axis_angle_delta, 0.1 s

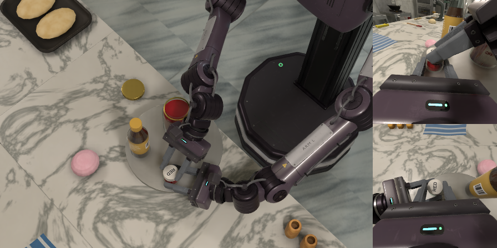R 778 77 142, 67 9 -74, 13 -99 0, 40. L 779 82 105, 41 -88 -26, -91 -42 0, 44. Camera 1130 521 1579, -30 -32 -90, -73 69 -1

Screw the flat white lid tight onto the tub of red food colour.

right position: 0.0 0.2 0.0; rotation: 0.02 -0.04 -1.00 10.0; gripper: 5.4
left position: 0.0 0.0 0.0; rotation: 0.45 0.82 0.36 0.2; gripper: 3.4
